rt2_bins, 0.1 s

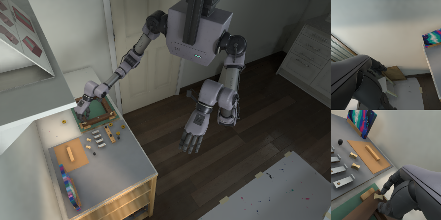R 471 -495 70, 7 -2 -100, 99 -15 7, 8, tips 15 30 124, 22 63 126, 5 43 74, -11 40 66, -27 37 59. L 520 208 436, 0 0 -100, -100 0 0, 96, tips 15 12 123, 26 -105 124, 5 -106 125, -16 -106 122, -40 -102 103. Base. Camera 1032 306 1142, -63 -26 -73, -46 88 8

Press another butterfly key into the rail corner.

0 128 128 125 128 128 128 233 128 128 128 128 128 128 128 128 128 128 128 128 128 128 128 128 128 128 128 128 128 0 128 128 128 128 128 128 128 128 128 128 128 128 128 128 128 128 128 128
